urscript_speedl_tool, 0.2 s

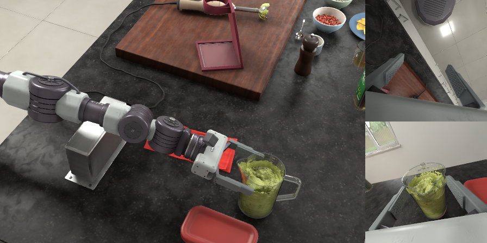R 190 904 653, 92 21 -33, -33 0 -94, 94. L -359 783 1265, 0 100 0, -36 0 93, 104. Camera 1025, 2 74 67, 100 -2 0

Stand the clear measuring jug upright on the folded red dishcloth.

speedl(in_tool([0.012, 0.000, -0.007, 0.00, 0.00, 0.00]), a=5) # right
rq_move(71) # right
speedl(in_tool([-0.002, -0.001, 0.001, 0.00, 0.00, 0.00]), a=5) # left
rq_move(0) # left
